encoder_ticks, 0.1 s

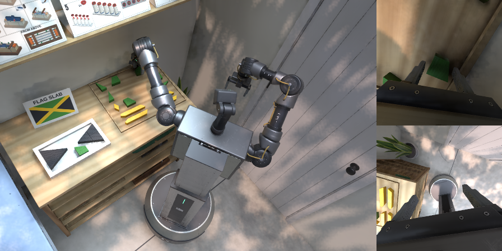R joints 139 3 -113 99 -61 45 -172, 456 -26 274, 0 0 -100, 0 -100 0, 110. L joints -52 138 -7 77 -23 39 102, 503 631 45, 0 0 -100, 40 91 0, 67. Torso joints 681. Base. Camera -751 62 1574, 54 5 -84, 35 -92 17
3627,2077,762,3170,1348,2562,87,110,1452,3617,1963,2928,1790,2491,3210,67,681,0,0,2048

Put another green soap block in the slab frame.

3628,2078,763,3171,1348,2562,87,110,1442,3614,1968,2927,1793,2483,3211,67,681,0,0,2048
